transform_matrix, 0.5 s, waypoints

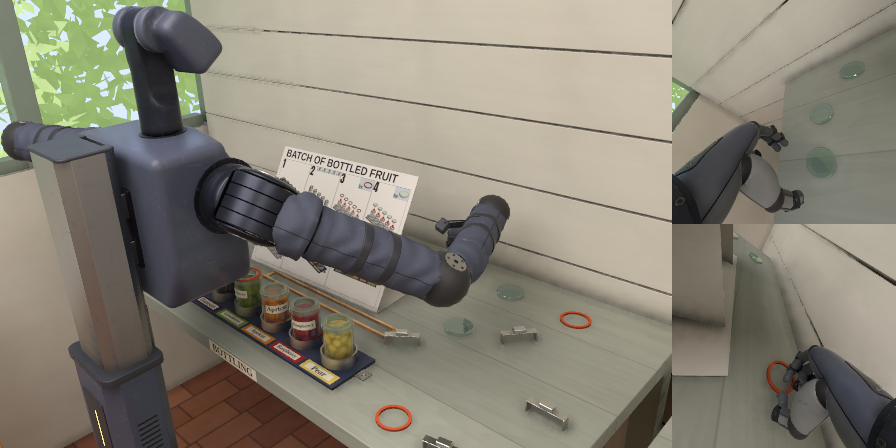R 641 -199 12, 5 9 -99, 50 86 10, 6, tips 18 32 106, 18 62 108, 6 43 74, -10 40 66, -22 39 60. L 370 471 92, 0 0 -100, -91 -42 0, 67, tips 15 -6 124, 24 -87 125, 7 -87 125, -10 -40 66, -21 -39 60. Base. Camera -445 -961 700, 62 68 -40, 72 -69 -6
right matrix: -0.866 0.498 0.050 0.641 0.501 0.861 0.088 -0.199 0.001 0.101 -0.995 0.012; gripper: 0.006; thumb: 0.018 0.032 0.106; index: 0.018 0.062 0.108; middle: 0.006 0.043 0.074; ring: -0.010 0.040 0.066; little: -0.022 0.039 0.060
left matrix: 0.420 -0.907 0.000 0.370 -0.907 -0.420 -0.002 0.471 0.002 0.001 -1.000 0.092; gripper: 0.067; thumb: 0.015 -0.006 0.124; index: 0.024 -0.087 0.125; middle: 0.007 -0.087 0.125; ring: -0.010 -0.040 0.066; little: -0.021 -0.039 0.060
base: 0.000 0.000 0.000

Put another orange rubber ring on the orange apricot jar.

right matrix: -0.861 0.506 0.050 0.641 0.508 0.857 0.087 -0.198 0.001 0.100 -0.995 -0.006; middle: 0.006 0.044 0.074; little: -0.021 0.039 0.060
left matrix: 0.420 -0.907 0.000 0.370 -0.907 -0.420 -0.003 0.471 0.002 0.002 -1.000 0.092; index: 0.024 -0.088 0.125; middle: 0.006 -0.087 0.125
